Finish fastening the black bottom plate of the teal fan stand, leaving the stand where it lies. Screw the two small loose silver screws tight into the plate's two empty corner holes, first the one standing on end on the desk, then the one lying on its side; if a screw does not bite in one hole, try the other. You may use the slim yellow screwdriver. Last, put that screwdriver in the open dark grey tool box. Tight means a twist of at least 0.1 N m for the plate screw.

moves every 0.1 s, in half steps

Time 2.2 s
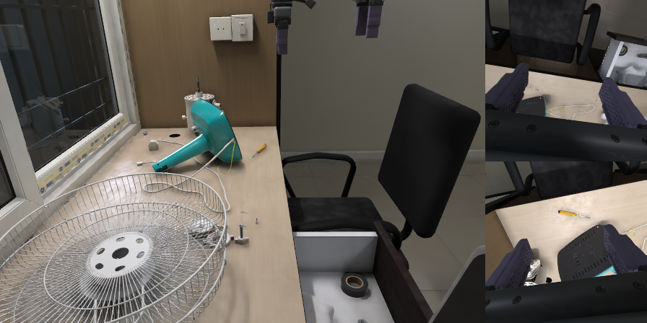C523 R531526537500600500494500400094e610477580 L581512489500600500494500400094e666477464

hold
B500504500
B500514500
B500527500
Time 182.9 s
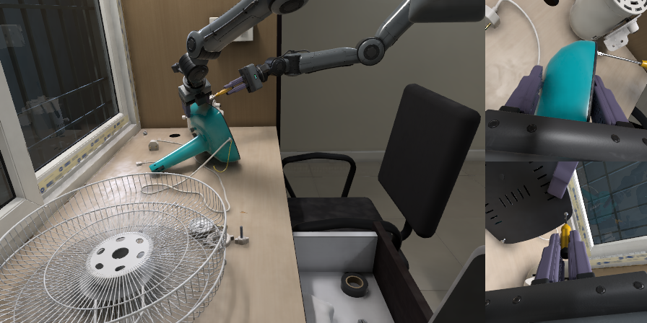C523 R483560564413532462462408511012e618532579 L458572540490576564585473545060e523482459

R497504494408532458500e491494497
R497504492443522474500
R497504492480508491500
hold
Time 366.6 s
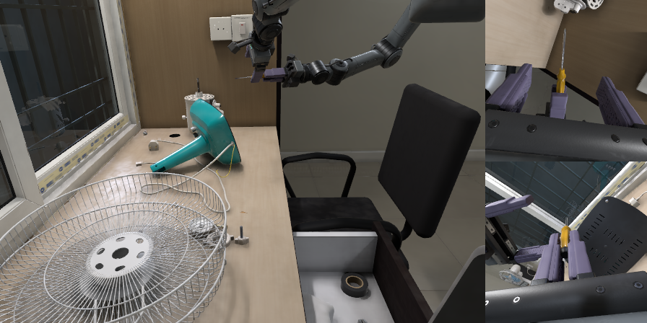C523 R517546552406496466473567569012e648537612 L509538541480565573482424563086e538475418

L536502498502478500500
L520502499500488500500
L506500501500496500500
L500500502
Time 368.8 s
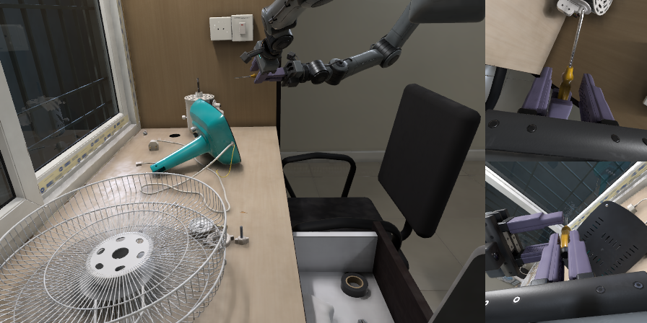C523 R517546551406497466472565571012e647537612 L510546549472565571476424560038e534480426

L497504505
L500502502
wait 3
L500500500500500500464
hold
hold
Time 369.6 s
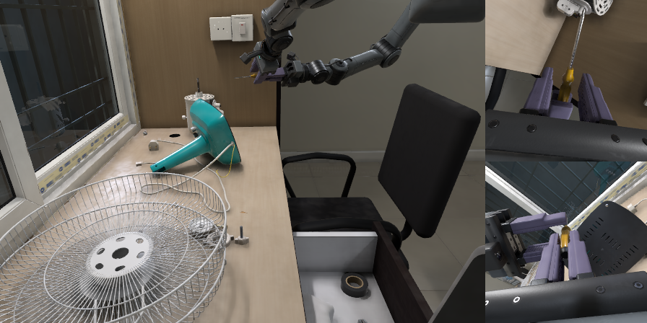C523 R517546551406497466472565571012e647537612 L510546550472565571476424560036e533481427

hold
hold
hold
L500500500
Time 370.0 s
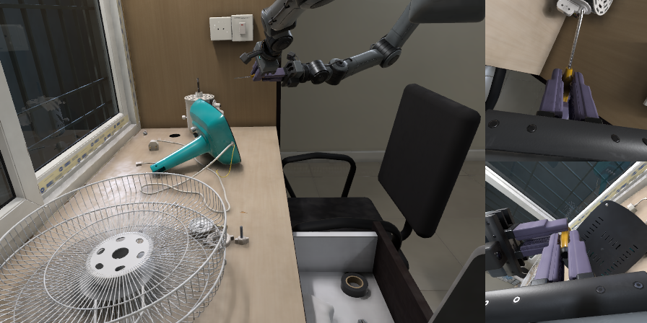C523 R517546551406497466472565571012e647537612 L510546550472564571476424560014e533481427

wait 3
R500500502500500502518
hold
hold
R500500500
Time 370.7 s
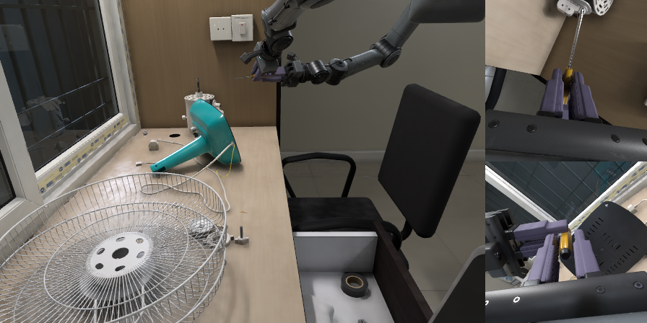C523 R517546552406496466472564571023e647537613 L510546550472565571476424560014e533481427

hold
hold
hold
hold
R519500507 L494500499
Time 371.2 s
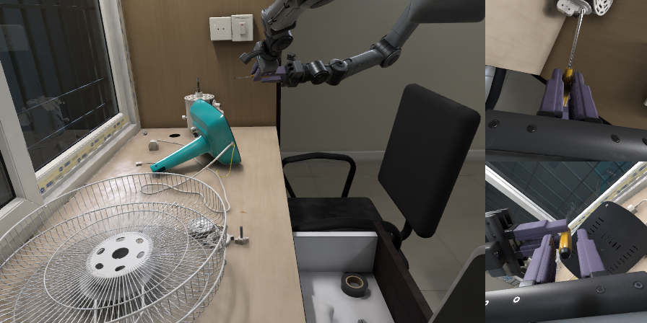C523 R517546552406496466472564571030e647537612 L510546550472565571476424560014e533481427

R541502514 L487500496
R551504516 L487498494
R549502517 L486494490
R536500513 L490496477497494496500
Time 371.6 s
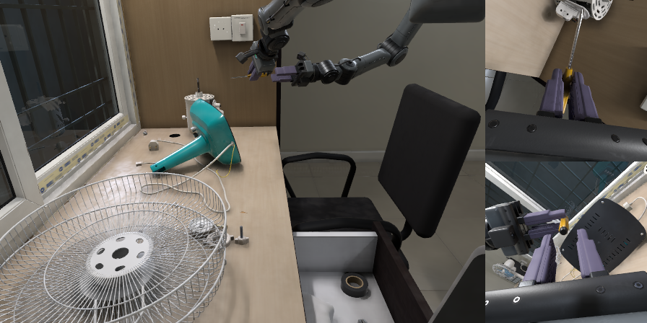C523 R528546555406496466472564571030e656537617 L507545548472565571475424560014e534480426

R521500507 L498500462495488493500
R510500502 L505502441492480487500
L506502420489476483500
L505502412487474482500
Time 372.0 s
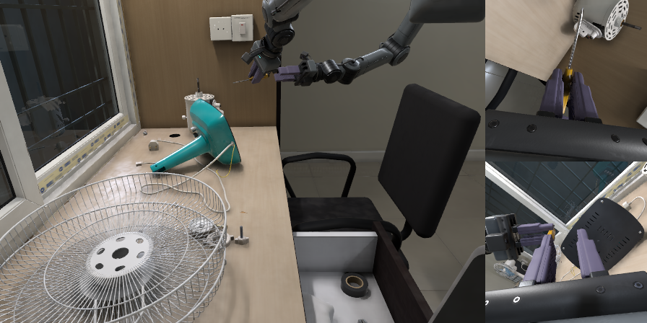C523 R530546556406496466472564571030e659537619 L508546533469572562458431559014e538477419

L505502412487472482500
L507502414487472480500
L509504414487472480500
L509502412487472482500
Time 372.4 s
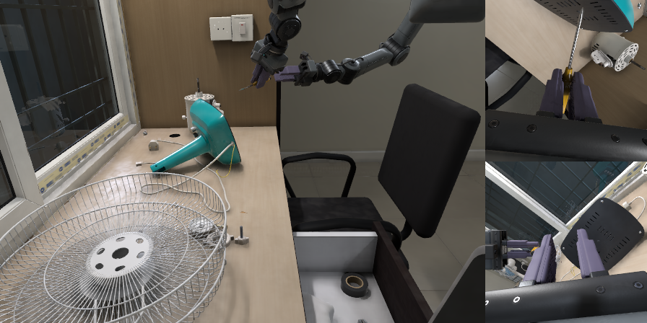C523 R530546556406496466472564571030e659537619 L510546514468582548437444554014e545473410

L509502412487472482500
L509504412487472480500
L507504412487472480500
L507508412487472480500
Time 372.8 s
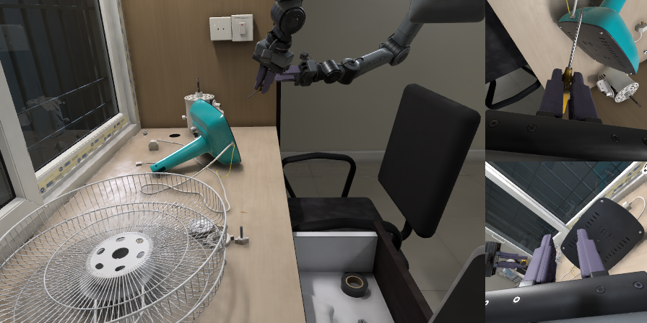C523 R529546556406496466472564571030e659537619 L512547494472590533419459542014e552469403

L505512412487474482500
L503512415487474482500
L503512413487472480500
L503514413487472480500
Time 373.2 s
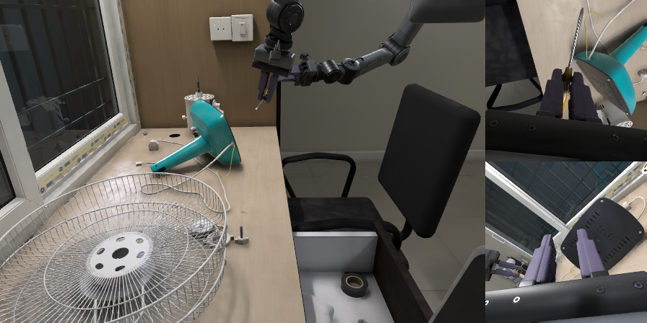C523 R530546556406496466472564571030e659537619 L512549477479595521408473529014e558467398

L503514415487472482500
L503512415487472482500
L503512413487472482500
L503512415487472482500
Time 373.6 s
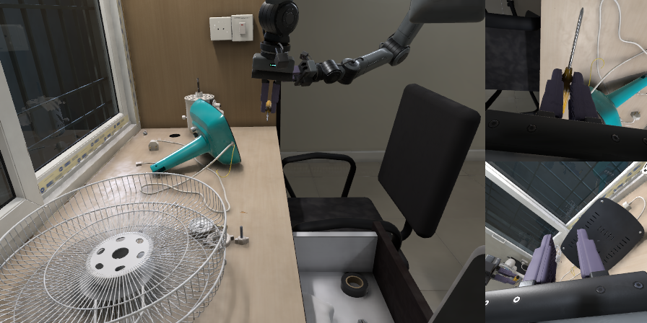C523 R530546556406496466472564571030e659537619 L513553456491599507401491508014e562465395

L504512418489474481500e509502493
L502508435492480485500e505504495
L501506455493486491500e502502498
L500504476495492497500e500502500
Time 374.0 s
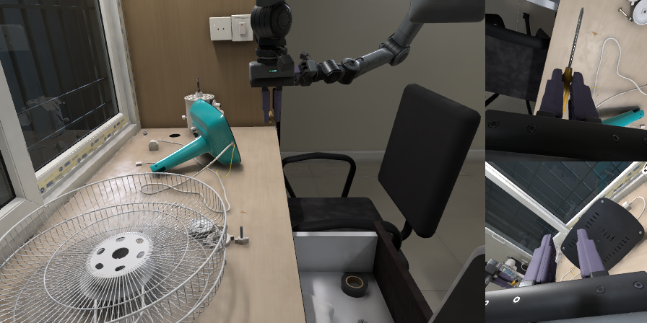C523 R529546556406496466472564571030e659537619 L514554443500600501400500495014e564465394

hold
hold
hold
L500500502500500500500
hold
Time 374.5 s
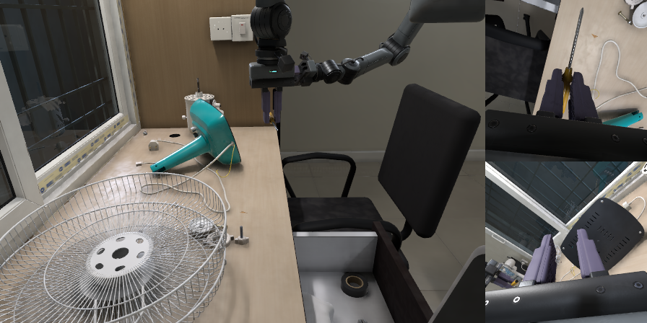C523 R530546556406496466472564571030e659536619 L514554443501600500400501493014e564466394

R500496500 L500496500
R500484500e500486500 L500484500e500484500
R500470500e500468500 L500468500e500468500
R498458500e500458500 L500456500e500458500
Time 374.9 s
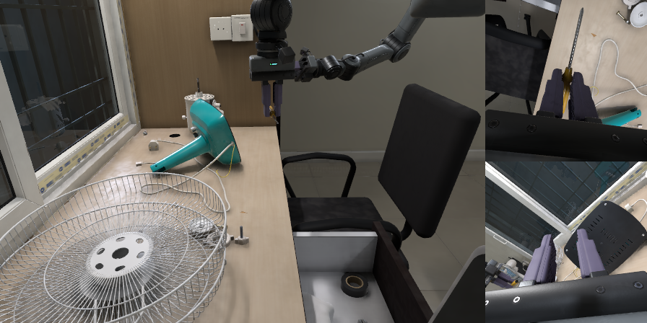C523 R530541556406496466472564571030e659533619 L514549443501600500400501493014e564462394

R498448500e500458502 L500448500e500458500
R500452500e500460502 L500454500e500460500
R500460502e500460502 L500460498e500462500
R500462500e500460500 L500462500e500462500
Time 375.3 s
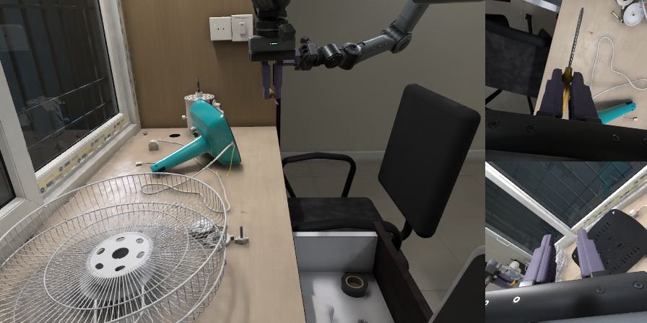C523 R529531556406496466472564571030e659524619 L514539442501600500400501493014e564453394

R500462500e500460498 L500462500e498460500
R500462500e502460500 L500460500e498458500
R500466500e502462498 L500466500e498460500
R500480500e501470496 L500480500e496468503
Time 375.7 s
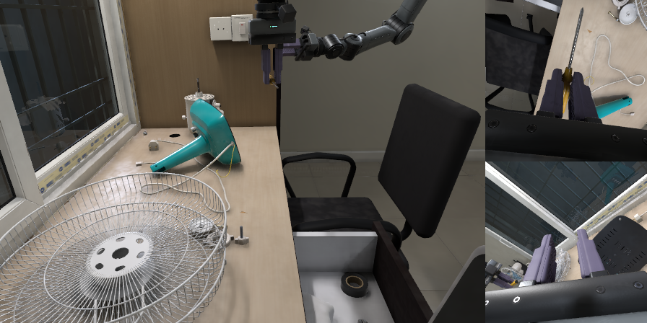C523 R529524556406496466472564571030e659515619 L514532443501600500400501493014e564444394

Re500486498
hold
hold
hold
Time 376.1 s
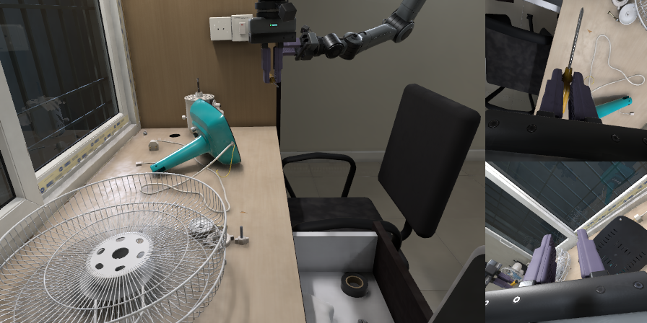C523 R529523556406496466472564571030e659513618 L514531443501600500400501493014e564442394

hold
B499501500
B497504499
B494508498
B491513498
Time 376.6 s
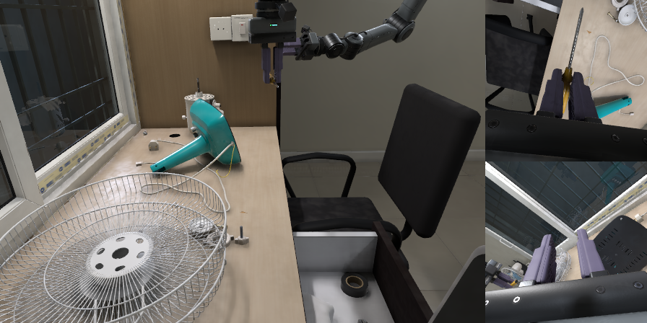C523 R530523555406496467472564571030e659513616 L514531441501600500400501494014e564442392

B488518497
B485523496
B482527495
B479531494
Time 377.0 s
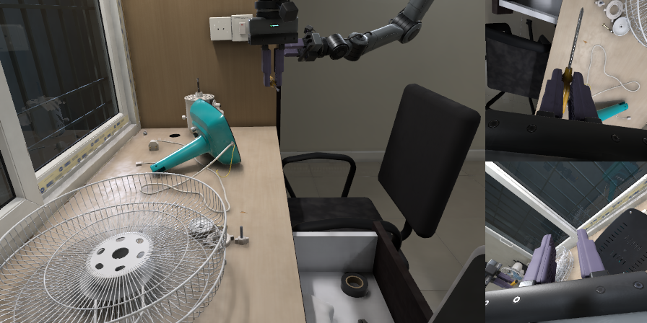C523 R530523546406496467473564572030e661513605 L514531433501600500400501495013e563442382

B476535494
B473538493
B471542492
B469545492
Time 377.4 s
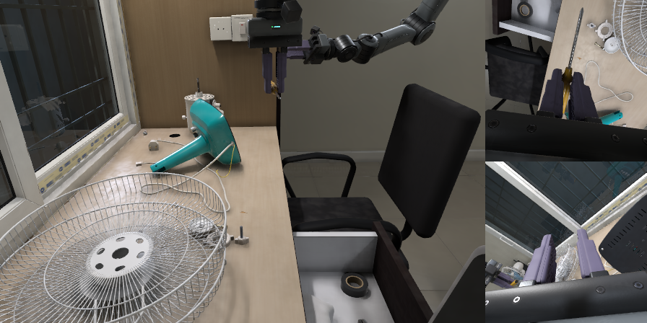C523 R532523526405496470474564572030e663513584 L513531413501600500400501497013e561442363

B467548491
B466551491
B464553490
B463555490
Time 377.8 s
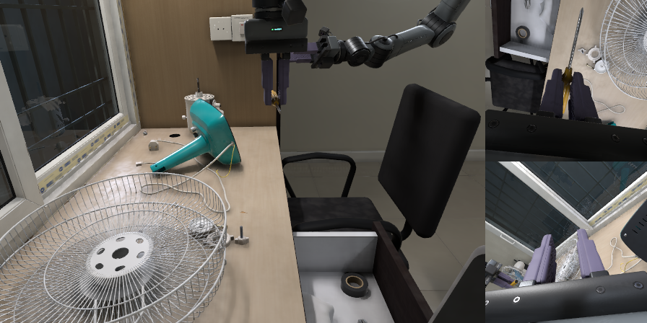C523 R533523502404496472476564573030e666513556 L510531390501600500400501500013e557442339

B461557490
B460558490
B460559489
B460560489
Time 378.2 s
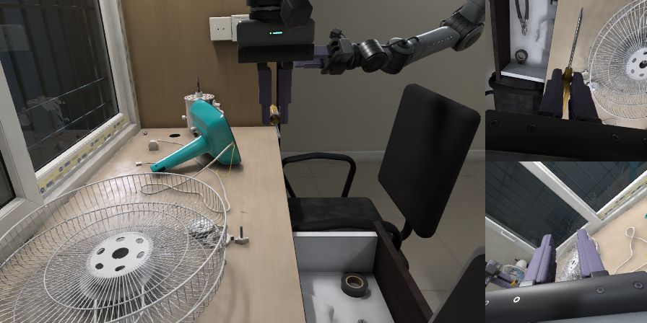C523 R534523475403496475479564574030e668513524 L508531363501600500400501503013e552442310

B459560489
B459559489
B460559489
B461558489
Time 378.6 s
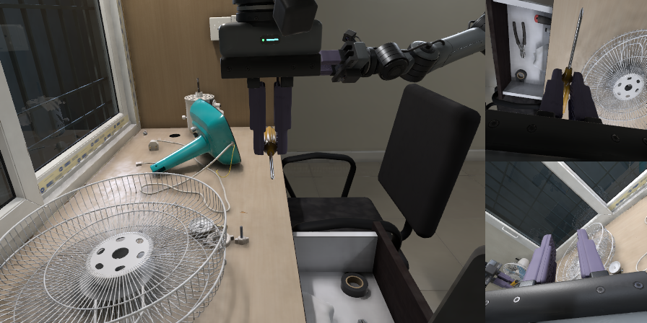C523 R534523447402496479481564574030e670513492 L504531336501600500400501507013e546442282

B461557490
B462555490
B464554490
B466551491
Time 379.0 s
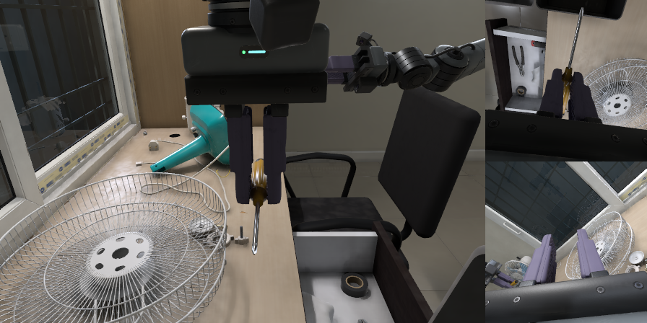C523 R532523420402496482484564575030e670513461 L499531311501600500400501510013e540442255

B467548492
B469545492
B471542492
B474539493
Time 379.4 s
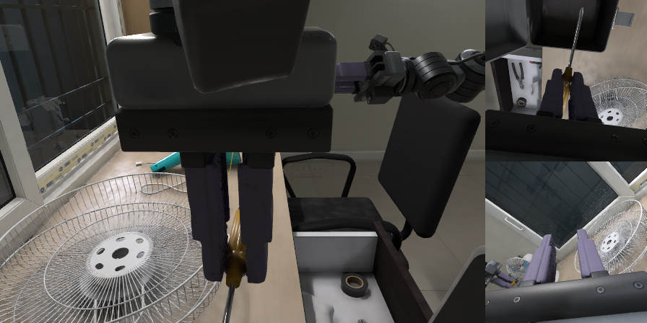C523 R530523398401496484486564575030e669513436 L494531290501600500401501512013e534442233

B476535494
B479531494
B482526495
B485522496
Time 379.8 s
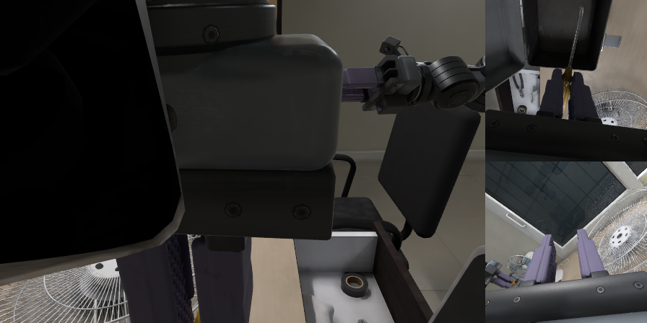C523 R529523383401496486487564575030e668513418 L491531276501600500401501514013e530442218

B487518497
B490514497
B494509498
hold
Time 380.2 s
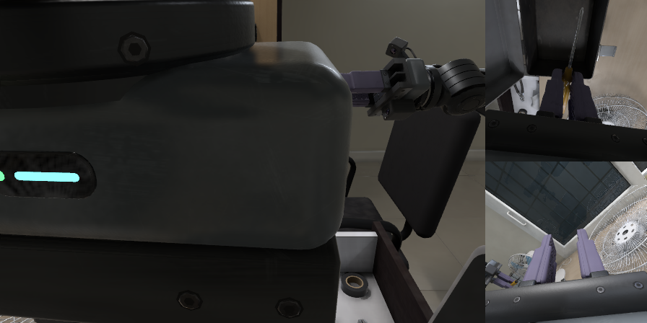C523 R528523377401496487488564576030e668513410 L489531269501600500401501515013e528442212

hold
hold
hold
hold
